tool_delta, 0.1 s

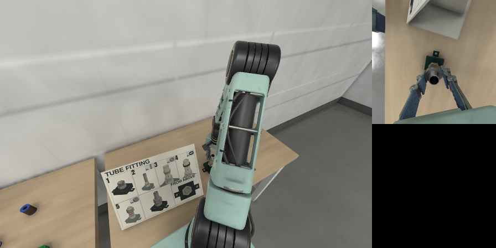R 156 693 480, 0 100 0, -80 -1 60, 40. Base. Camera 788, 0 66 75, 100 0 0

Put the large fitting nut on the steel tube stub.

R500500502500500500494 B500500500
